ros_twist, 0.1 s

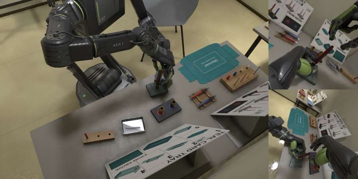R 480 -81 930, 1 0 -100, 77 64 1, 27, tips 15 26 125, 24 68 126, 6 68 125, -10 41 66, -21 39 59. L 481 -74 809, 1 -95 -31, -100 0 0, 6, tips 15 -31 124, 16 -62 125, 7 -44 74, -10 -40 66, -21 -39 59. Base. Camera 714 -633 1640, -31 45 -84, 80 60 3

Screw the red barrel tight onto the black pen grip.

right_twist: {linear: {x: 0.005, y: -0.005, z: -0.005}, angular: {x: -0.05, y: -0.01, z: 0.23}}
right_gripper: {position: 0.027}
right_thumb: {thumb_x: 0.000, thumb_y: 0.000, thumb_z: 0.000}
right_index: {index_x: 0.000, index_y: 0.000, index_z: 0.000}
right_middle: {middle_x: 0.000, middle_y: 0.000, middle_z: 0.000}
right_ring: {ring_x: 0.000, ring_y: 0.000, ring_z: 0.000}
right_little: {little_x: 0.000, little_y: 0.000, little_z: 0.000}
left_twist: {linear: {x: 0.000, y: 0.000, z: 0.000}, angular: {x: 0.00, y: 0.00, z: 0.00}}
left_gripper: {position: 0.007}
left_thumb: {thumb_x: 0.000, thumb_y: 0.000, thumb_z: 0.000}
left_index: {index_x: 0.000, index_y: 0.000, index_z: 0.000}
left_middle: {middle_x: 0.000, middle_y: 0.000, middle_z: 0.000}
left_ring: {ring_x: 0.000, ring_y: 0.000, ring_z: 0.000}
left_little: {little_x: 0.000, little_y: 0.000, little_z: 0.000}
cmd_vel: {linear: {x: 0.000, y: 0.000}, angular: {z: 0.00}}
